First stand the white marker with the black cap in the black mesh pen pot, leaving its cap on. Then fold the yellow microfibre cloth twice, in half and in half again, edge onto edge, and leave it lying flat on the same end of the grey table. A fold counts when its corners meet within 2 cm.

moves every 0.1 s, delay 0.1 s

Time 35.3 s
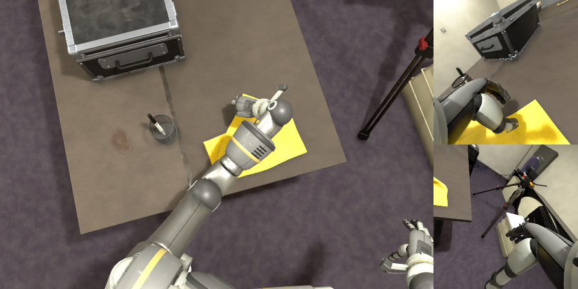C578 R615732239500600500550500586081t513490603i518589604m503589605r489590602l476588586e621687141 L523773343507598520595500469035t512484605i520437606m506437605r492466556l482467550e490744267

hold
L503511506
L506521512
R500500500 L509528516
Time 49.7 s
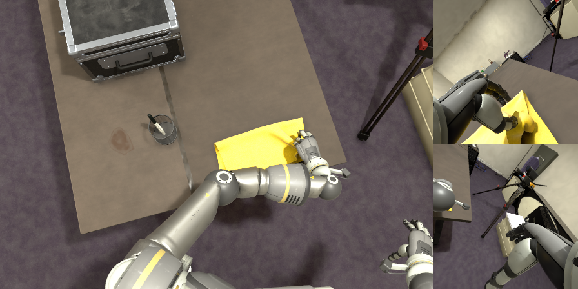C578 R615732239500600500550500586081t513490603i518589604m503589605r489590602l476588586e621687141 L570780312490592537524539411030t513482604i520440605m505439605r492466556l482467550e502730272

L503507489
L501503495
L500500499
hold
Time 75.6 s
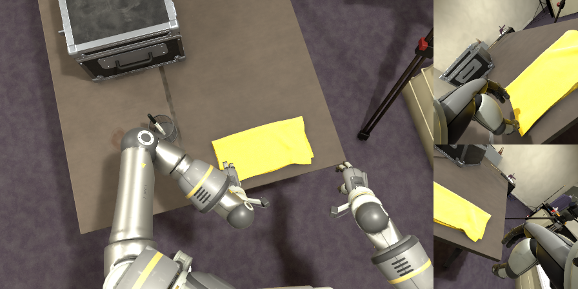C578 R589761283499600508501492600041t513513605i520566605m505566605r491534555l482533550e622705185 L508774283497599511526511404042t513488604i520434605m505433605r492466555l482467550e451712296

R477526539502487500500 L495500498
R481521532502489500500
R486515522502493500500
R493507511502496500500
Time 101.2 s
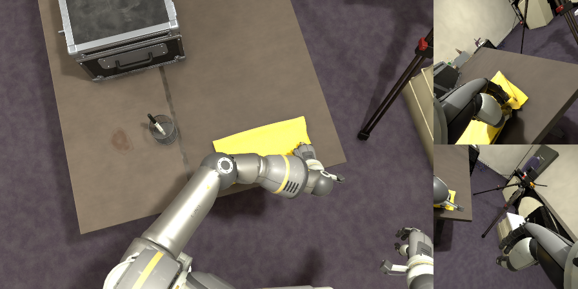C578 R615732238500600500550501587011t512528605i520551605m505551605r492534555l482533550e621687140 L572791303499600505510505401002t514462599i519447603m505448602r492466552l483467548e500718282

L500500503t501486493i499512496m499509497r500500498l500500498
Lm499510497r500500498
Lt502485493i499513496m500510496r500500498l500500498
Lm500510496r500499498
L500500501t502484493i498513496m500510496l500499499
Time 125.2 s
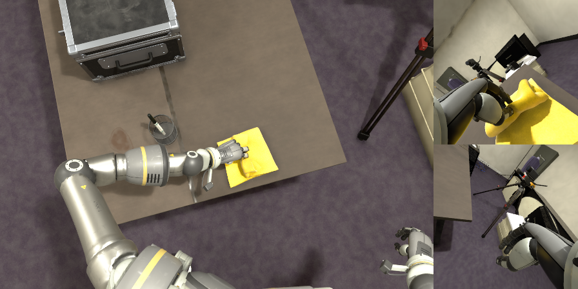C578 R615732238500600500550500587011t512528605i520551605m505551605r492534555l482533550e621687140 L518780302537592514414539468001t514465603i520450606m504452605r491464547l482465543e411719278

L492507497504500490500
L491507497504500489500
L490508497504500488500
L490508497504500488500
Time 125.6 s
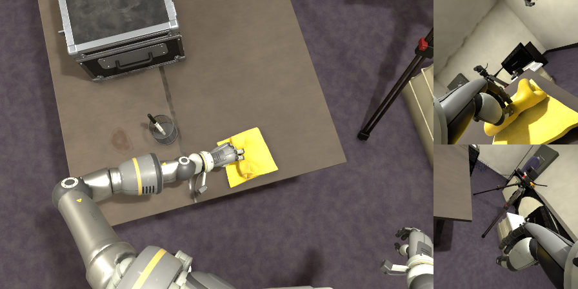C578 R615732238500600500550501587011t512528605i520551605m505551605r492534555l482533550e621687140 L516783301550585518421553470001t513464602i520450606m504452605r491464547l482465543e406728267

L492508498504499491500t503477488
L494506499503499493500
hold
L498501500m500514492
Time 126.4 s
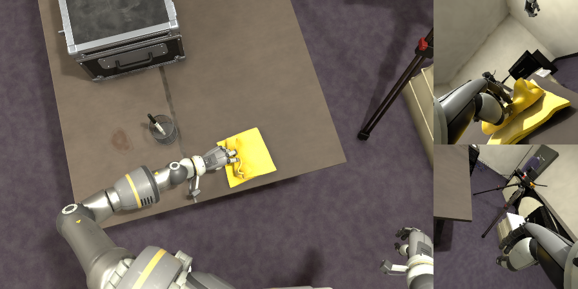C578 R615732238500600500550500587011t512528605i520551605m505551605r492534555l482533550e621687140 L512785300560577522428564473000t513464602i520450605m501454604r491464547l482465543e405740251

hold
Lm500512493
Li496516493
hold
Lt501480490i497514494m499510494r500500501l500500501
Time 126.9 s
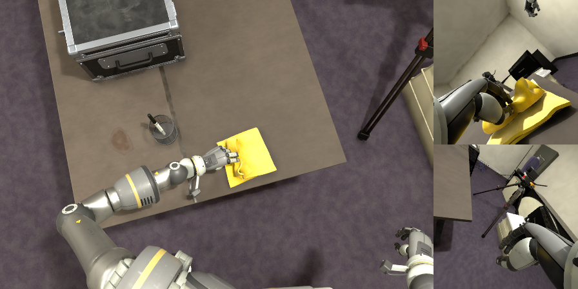C578 R615732238500600500550501587011t512528605i520551605m505551605r492534555l482533550e621687140 L513785300560577522428564473000t515464603i520450605m506453605r491464547l482465543e405740251

Lt499492497i500508498m499504498l500500502
Lt498505501i501501499m499497500r500501504l501502506
Lt497508502i500499500m499495501r500502507l500501504
Lt497509501i499498499m500495500
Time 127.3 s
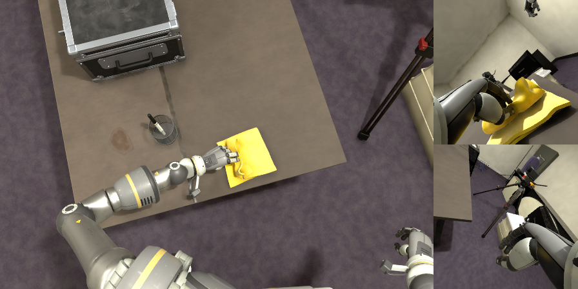C578 R615732238500600500550501587011t512528605i520551605m505551605r492534555l482533550e621687140 L513785300560577522428564473002t515466603i521450606m505453605r491465548l482466545e405740251

Lt498505501i499499500m500498501l500500501
L500499500t499504500i500497500m500497500r500500502l500500501
Li500497500m500497500
L500498500t500503500i500496500m500496500l500500501
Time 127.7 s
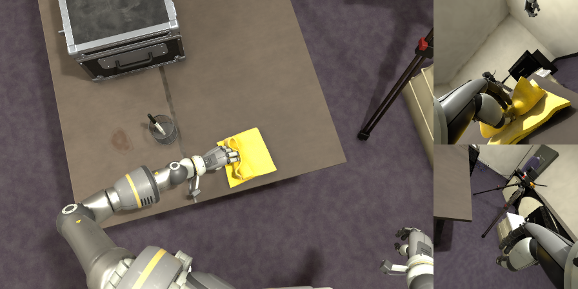C578 R615732238500600500550501587011t512528605i520551605m505551605r492534555l482533550e621687140 L513785300560577522428564473013t512474605i520448605m505448605r491466555l482466548e405740251

L500497500t501506500i500494500m500494500
L500497500t501508500i500491500m500492500
L500498500
Li500496500
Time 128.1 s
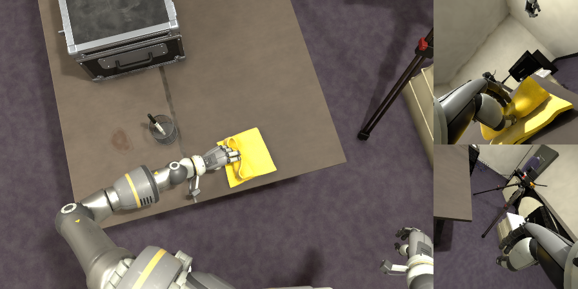C578 R615732238500600500550500587011t512528605i520551605m505551605r492534555l482533550e621687140 L512784300560577522428564473025t513480605i520442605m505442605r491466555l481466549e404740251

L501499500t500502500
hold
L500500500
hold
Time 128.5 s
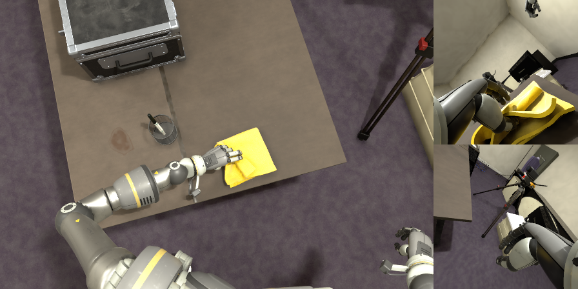C578 R615732238500600500550501587011t512528605i520551605m505551605r492534555l482533550e621687140 L513784300560577522428564473033t513484605i520438605m505438605r491466555l481466549e404739252

hold
hold
L499500500
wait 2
L499500499
L490499496499500503500
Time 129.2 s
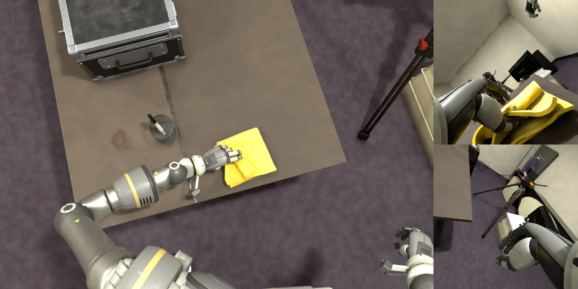C578 R615732238500600500550501587011t512528605i520551605m505551605r492534555l482533550e621687140 L512784300560577522428564473033t513484605i520438605m505438605r491466555l481466549e404739251

L481498493498500507500
L476498491497500509500
R500500500 L478496491496500510500t500498500i500501500m500502500l501501501
L487491492495501511500t500497500m500501500
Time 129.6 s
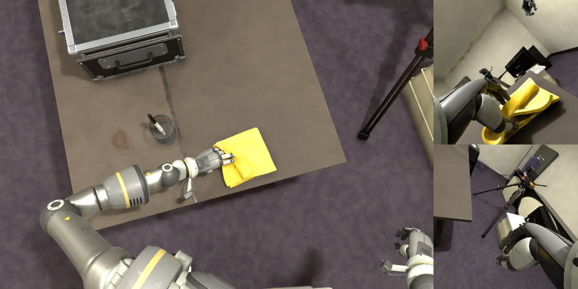C578 R615732238500600500550500587011t512528605i520551605m505551605r492534555l482533550e621687140 L504783297552583520422556471033t513484605i520438605m505438605r491466555l481466549e398732253

L496485495496501511500t500489498i500504499m500504499r500500499l501500500
L500483497496500511500t500497500i500502500m500502500r501500500l501500500
L500483498496499512500i500500501m500501500
L500485498496499511500t500494499i500503500m500503499r500500499
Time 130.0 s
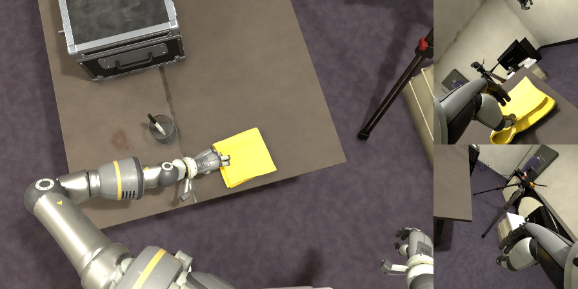C578 R615732238500600500550500587011t512528605i520551605m505551605r492534555l482533550e621687140 L502777295538591514415541468024t513477604i520440605m505441605r492466555l482467550e396715265

L501488498496500509500t500501500i500501500m500501500r499500500
L501492498497501505500t500499501i500504500m500503501
L501496499499501502500t500495499i500503500m500502500
Lt502482494i499509498m500508497r500500498l500500498
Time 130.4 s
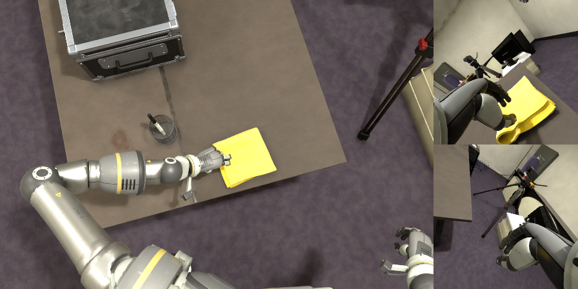C578 R615732238500600500550501587011t512528605i520551605m505551605r492534555l482533550e621687140 L502773294528596510411530466022t513477604i520442605m505443605r491466555l483467550e398706272

Lt500501500i500501500m500501500r500500501l500500501
Lm500498501r500500501l500500501
L505502494501498499500t499512503i501496501l500500501
L512503484502495497500t499505501i500499500m500499500
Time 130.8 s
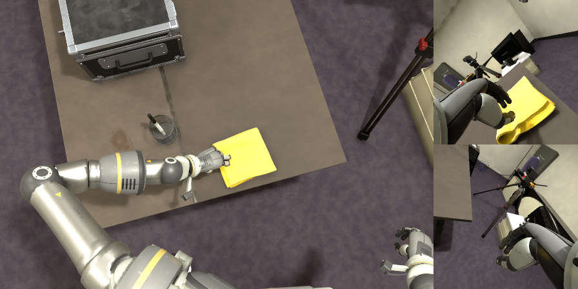C578 R615732238500600500550501587011t512528605i520551605m505551605r492534555l482533550e621687140 L502773294528596510411530466017t513474604i520445605m505445605r491467556l482467550e398706272

L519504474503492494500t500504500i500497500m500497500
L524505468505490492500t500501500i500499500m500500501e510541489
L528505464506488491500t500504500i500496500m500497500e515549485
L530504463506488491500t500501500i500499500m500499500
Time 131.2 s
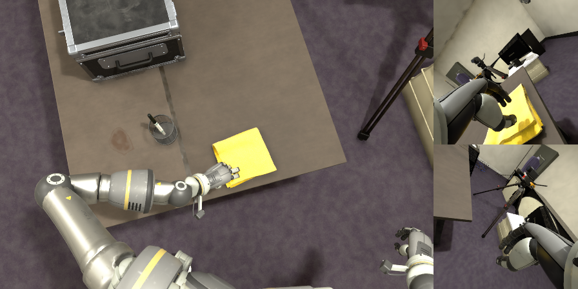C578 R615732238500600499550501587011t512528605i520551605m505551605r492534555l482533550e621687140 L511775282534592519418539457023t513478604i520443605m505443606r491466556l482467550e400718269

L529504463506488491500t500504500i500496500m500496500
L527505464505489492500t500501500i500499500m500499500
L523505470504490493500t500504500i500497500m500496500
L517503477503493495500i500498500e519530476
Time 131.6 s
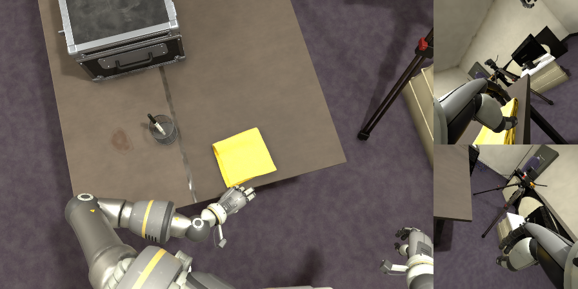C578 R615732238500600499550501587011t512528605i520551605m505551605r492534555l482533550e621687140 L523777268541585532432552448028t512481604i520440605m505440605r491466556l482467550e410741257

L510502486502496497500i500498500e512516487
hold
hold
L500500500
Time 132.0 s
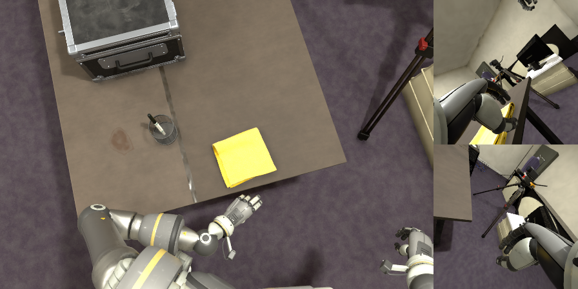C578 R615732238500600500550500587011t512528605i520551605m505551605r492534555l482533550e621687140 L527777263542583536437556446033t512484604i520438605m505437605r491466556l482467550e415749250

hold
L494500505500503500500i500501500m500501500
L483501513500508499500i500500501
L472501521500513499500t500499500i500501500
L465502525500517500500t501492499i500503499m500503499r500500499l500500499
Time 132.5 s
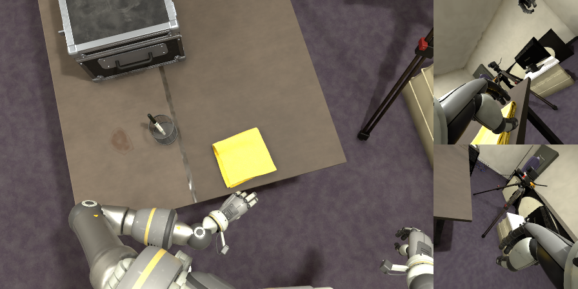C578 R615732238500600500550501587011t512528605i520551605m505551605r492534555l482533550e621687140 L524777265545583534435556449033t512484604i520438605m505438605r491466556l482467550e411745253

L465502527501518500500t500499500i500503499m500502500r500499500l501500500
L467504526500517499500t500498500r500499500e474457508
L474509522500512500500t501490498i499506499m500505499r500500499l500500499
L484516516500506500500t500500501i500500501m500501500r500501500l500500501
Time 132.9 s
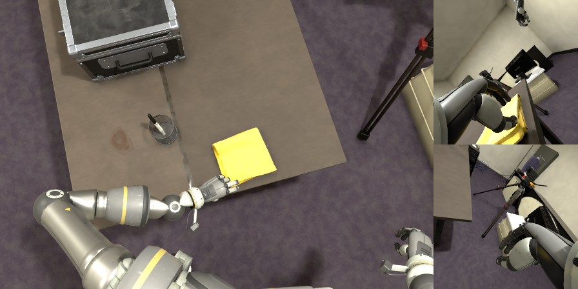C578 R615732238500600500550500587011t512528605i520551605m505551605r492534555l482533550e621687140 L508779277553582522424557469027t513480604i520441605m505440605r491466555l483467550e397724259

L493514509t500496499i500501500m500503499l500500499
L497507504499500500500t499506501i501497501m500498501r500500501l500500501
hold
hold
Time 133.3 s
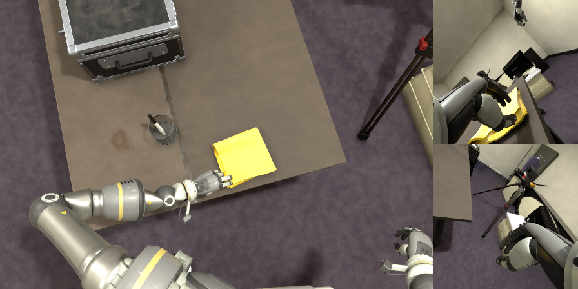C578 R615732238500600500550501587011t512528605i520551605m505551605r492534555l482533550e621687140 L505783280553582519423557471023t513478604i520442605m505442605r492467556l482467550e395724257

L501501500
L503506500
L504512499
L504513500
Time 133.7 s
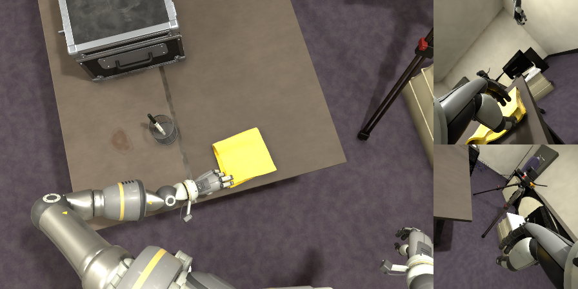C578 R615732238500600500550500587011t512528605i520551605m505551605r492534555l482533550e621687140 L506785280553582520423557471027t512481604i520441605m505441605r492466556l482467550e396725256

L504510501
L505505501
L506502502
L506500503
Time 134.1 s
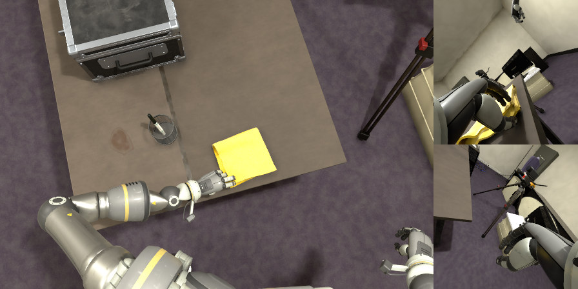C578 R615732238500600500550501587011t512528605i520551605m505551605r492534555l482533550e621687140 L508788281553582519423557471027t512481604i520441605m505441605r492466556l482467550e398729255

L507500502500500501500
L506500502498500506500
L504500502496500511500
L502501502495500514500
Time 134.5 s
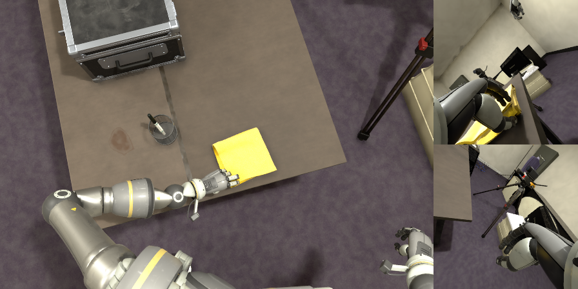C578 R615732238500600500550500587011t512528605i520551605m505551605r492534555l482533550e621687140 L510788282549585518420552470027t512481604i520441605m505441605r492466556l482467550e400729259

L502502501494500515500
L502503501494500515500
L502502501495500514500
L501502500497500509500
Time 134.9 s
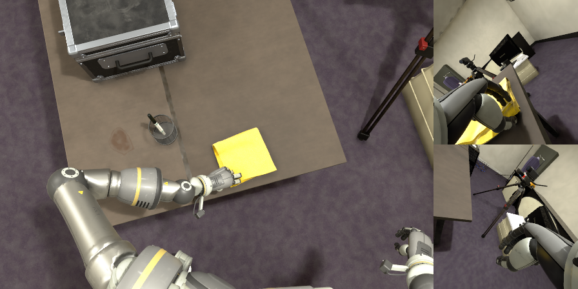C578 R615732238500600500550500587011t512528605i520551605m505551605r492534555l482533550e621687140 L511790282530595511411532466027t512481604i520441605m505441605r492466556l482467550e406720273

L500501500498500504500
hold
hold
L499501499
L497500498t500502500i499499500m500498500
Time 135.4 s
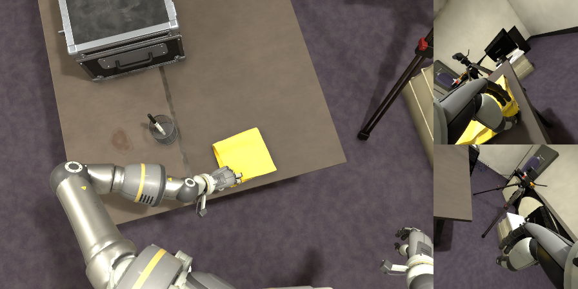C578 R615732238500600500550501587011t512528605i520551605m505551605r492534555l482533550e621687140 L511790282524597509410526466028t512481604i520440606m505440605r492466556l482467550e409718276

L496499498t500505500i499495499m500494499
L497497499t500506500i499493499m500493499
L498491500i500494499
L498486500501500498500i500497500m501496500
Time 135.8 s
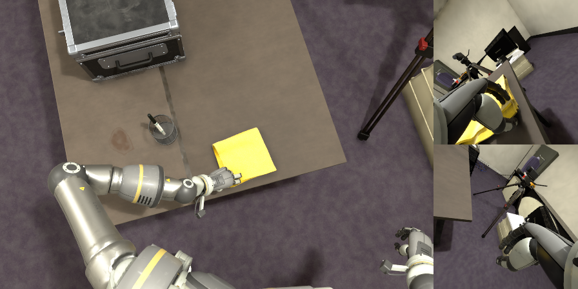C578 R615732238500600500550501587011t512528605i520551605m505551605r492534555l482533550e621687140 L509789281524597509410526466036t512485604i519436605m505435605r492466556l482467550e407717276

L494487498502500495500i501500501m500500501
L490491496503500492500i500502501m500502501
L490493496503500492500
L492495497502500493500i500501500
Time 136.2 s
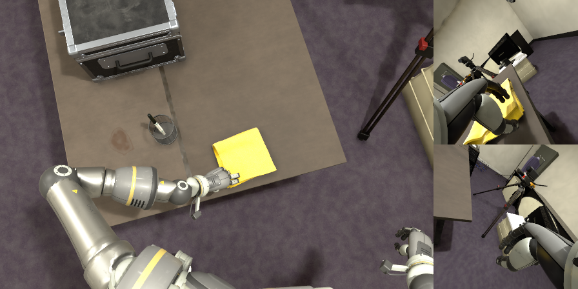C578 R615732238500600500550500587011t512528605i520551605m505551605r492534555l482533550e621687140 L507784281530595511412532466041t512487604i520434605m505433605r492466556l482467550e403715272

hold
L498500500501500499500
L500500500
hold
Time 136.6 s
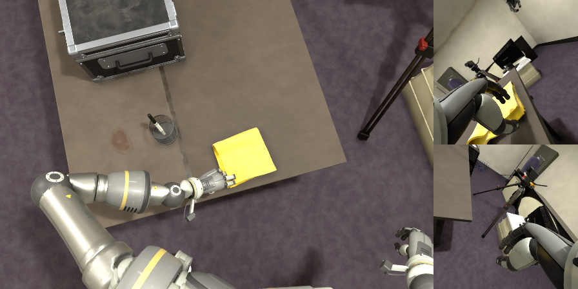C578 R615732238500600500550501587011t512528605i520551605m505551605r492534555l482533550e621687140 L505783280536592513414539467040t512487604i520435605m505435605r492466556l482467550e400715269

L501501500t500498500i500502500m500501500
L505508502501500498500t501495500m500503500r500500499l500500499
L509514503501500496500t500499500m500502500e507515499
L508516503t500497500i500502500m500502500e507516498
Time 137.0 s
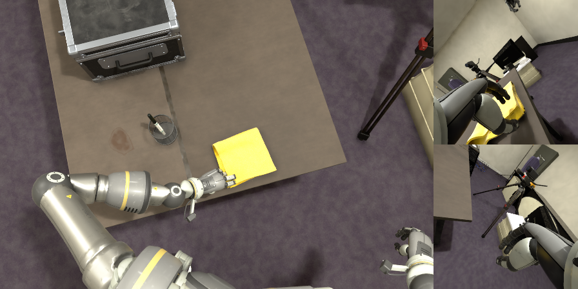C578 R615732238500600500550500587011t512528605i520551605m505551605r492534555l482533550e621687140 L506784280537592514414540468037t512485604i520436605m505436605r492466556l482467550e400716269

L505513502501500498500t500499500i500502500m500502500l501500500e505513497
L503508500501500498500t500498500
L502502501501500497500t501490498i500505499m500506498r500500499l501500499
L503500501t500498500i500503500m500503500r500500501l500500501
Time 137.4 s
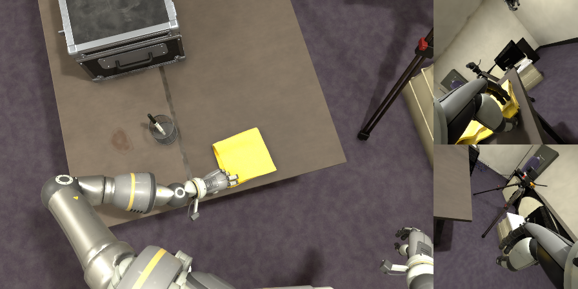C578 R615732238500600500550501587011t512528605i520551605m505551605r492534555l482533550e621687140 L509789281541590515416543468032t513483604i520438605m505438605r492466555l482467550e402722268

L503499501500500500500t500497500i500505500m500505500
L503498501t499499501i500504500l500500501
L503498502500500502500i500504500m500503500
Lt500497500
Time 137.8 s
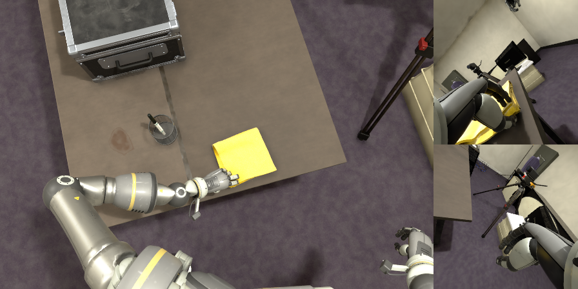C578 R615732238500600500550500587011t512528605i520551605m505551605r492534555l482533550e621687140 L510789281542590515416545468023t513479604i520443605m505444605r492467556l482467550e403723268

Lt501486496i499507498m500507498r500500498l500500498
L500501499499500502500t503476491i498512496m499512495
L501502500498500505500t502480493m499511496r500500497l501500498
L501502501497500507500t501491497i500505499m500505498l501500498
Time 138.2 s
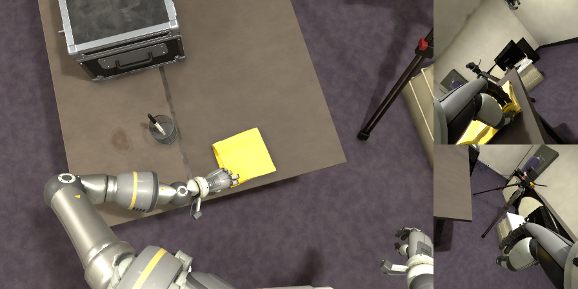C578 R615732238500600500550500587011t512528605i520551605m505551605r492534555l482533550e621687140 L510789282540591515415542468005t513468602i519450604m505450604r492467555l482467549e404722269

L501502501497500508500t500497500i500503500m500502500r500500498
L500502500498500506500t500499500i500502500r500500498l500500498
Lt500501500i500502500m500501500r500500498l500500498
Lt500501500m500501500r500500498
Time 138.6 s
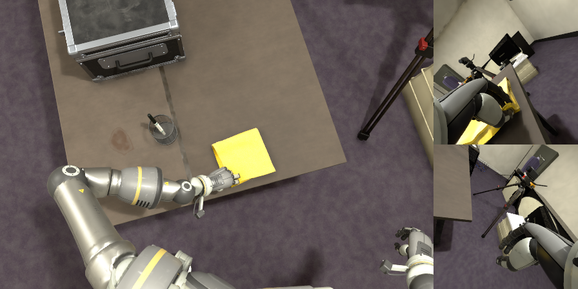C578 R615732238500600500550500587011t512528605i520551605m505551605r492534555l482533550e621687140 L510790282531595512412533466005t513468603i519450604m505450604r492467552l482467547e407719274

Lt500502501i500501500m500501501r500499498l500499499
L500500500499500501500t499502501m500500501r500499500
L501497501498500506500t499502501r500499501l500500501
L502494501496500511500i501500500r500500502l500500502
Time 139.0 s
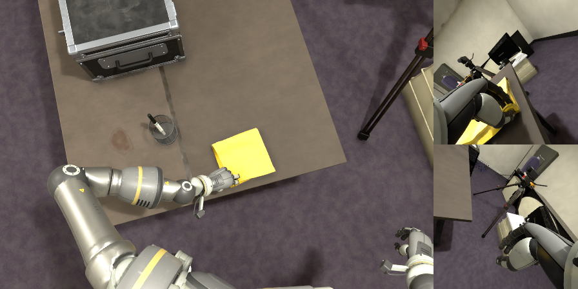C578 R615732238500600500550501587011t512528605i520551605m505551605r492534555l482533550e621687140 L510790282530595511411532466008t513471603i519450605m505450605r492466550l482466545e407719274

L504493501495500513500r500500502l500501502
L504495502495500514500r500500502l500500502
L506496502494501514500r500500502
L507498502494500514500
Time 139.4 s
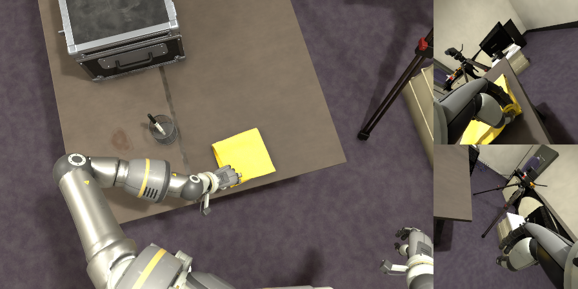C578 R615732238500600500550500587011t512528605i520551605m505551605r492534555l482533550e621687140 L511788282513599505407514465010t513473604i520450605m505450605r492466552l482467547e413714282

L507501502496500511500t500501500l501500501
L505503502497500508500e517495511
L502504501r500500501
L501504500
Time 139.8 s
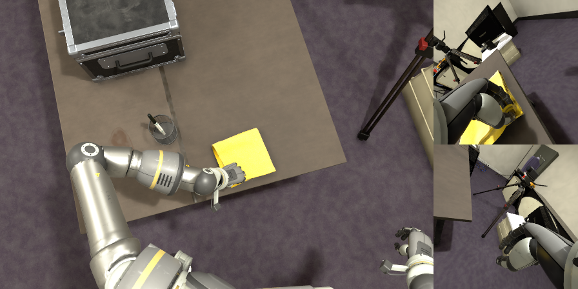C578 R615732238500600500550500587011t512528605i520551605m505551605r492534555l482533550e621687140 L513788283497600498407496465010t512473604i520450605m505450605r492466554l482467549e421711288

hold
hold
hold
L500498500
L501495501
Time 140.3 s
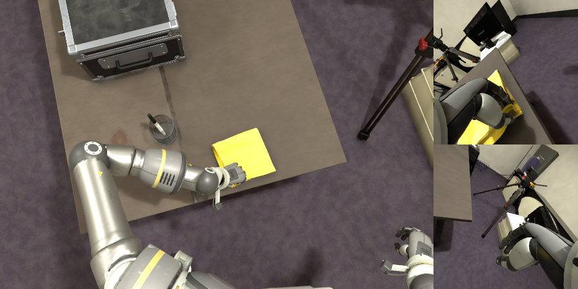C578 R615732238500600500550501587011t512528605i520551605m505551605r492534555l482533550e621687140 L513789283496600498407495465011t512474604i520450605m505451605r492466555l483467549e422711288

L502495501
L504497501
L504500501
L504502502
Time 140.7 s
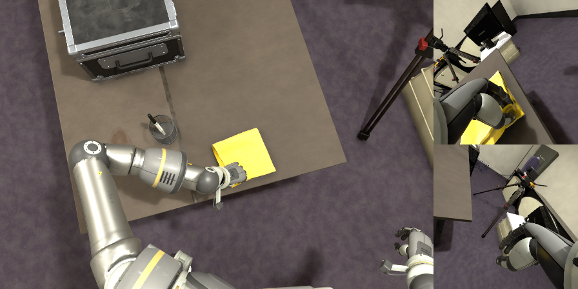C578 R615732238500600500550501587011t512528605i520551605m505551605r492534555l482533550e621687140 L514787283496600498407495464011t512474604i520450605m505450605r492466555l483467549e422711288

L502503501
L500504500
L498503499t500501500i500498500m500498500l500501501
L496501499i500497500m500497500r500500501
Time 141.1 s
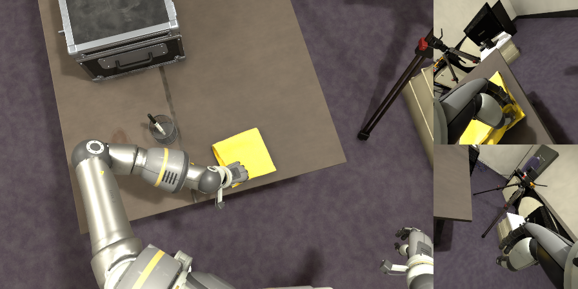C578 R615732238500600500550500587011t512528605i520551605m505551605r492534555l482533550e621687140 L515788283496600498407495465011t512474604i520450605m505450605r492466555l483467549e423711289

L494500498t500504500i500493500m500493500
L494500498t500501500i500496500m500496500
L495500498t500504500i500494501m501494500
L495500498t500506500i499491501m501492500
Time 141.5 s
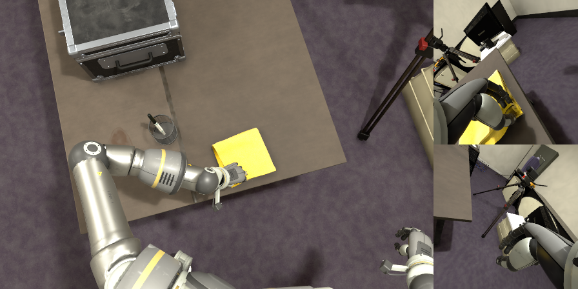C578 R615732238500600500550500587011t512528605i520551605m505551605r492534555l482533550e621687140 L513788283496600498407495465019t512476604i520445605m505445605r492466555l482468550e422711288

L496500499500500501500t500509500i499488500m501488500
L498499499i499489500m500489500
L500492500500500500500
L499485500501500498500
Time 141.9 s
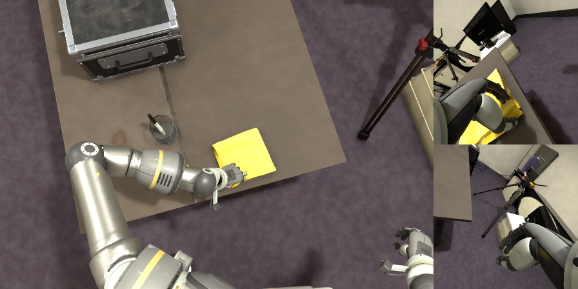C578 R615732238500600500550500587011t512528605i520551605m505551605r492534555l482533550e621687140 L511788282495600498407495465037t512484604i519434605m506434605r492466555l482468550e420711287

L496487499503500493500i500501500m500501500
L492493497504500489500i501504500m500504500
L490497496505500486500i501505500m500505500
L490498496505500486500
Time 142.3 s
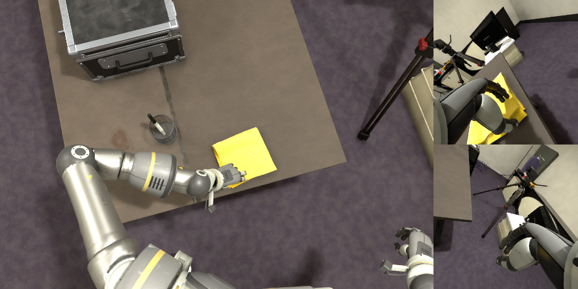C578 R615732238500600500550500587011t512528605i520551605m505551605r492534555l482533550e621687140 L510783282504600501407504464040t512485604i519432605m506432605r492466555l482468550e414709284

L491499496504500488500
L493499498503500491500
L496500499502500494500
hold
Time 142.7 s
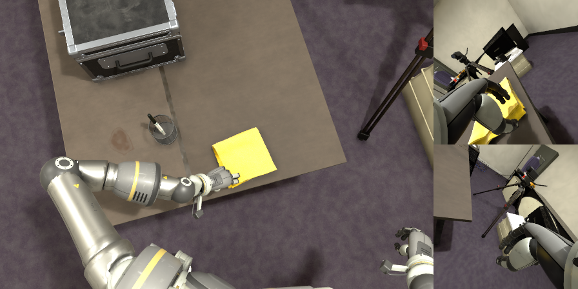C578 R615732238500600500550501587011t512528605i520551605m505551605r492534555l482533550e621687140 L507782280521597508409522465037t512486604i520436605m506436605r492466555l482468550e406711277

L500500500
hold
L499500501
L496501507502500496500
